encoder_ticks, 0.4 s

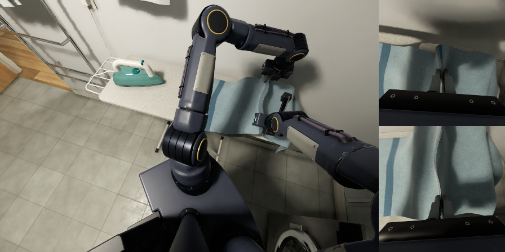R joints -57 48 -11 102 -19 17 17, 408 183 1015, 34 36 -87, 74 -67 1, 5. L joints 37 46 48 81 -70 70 74, 579 352 1014, 18 19 -97, 74 -67 1, 6. Torso joints 588. Camera 2 58 1584, 20 39 -90, 89 -46 0
1402,2595,1925,3205,1827,2238,2241,5,2466,2574,2594,2964,1250,2842,2888,6,588

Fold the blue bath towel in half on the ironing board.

1392,2550,1938,3189,1835,2303,2237,0,2470,2528,2610,2954,1290,2874,2854,7,588
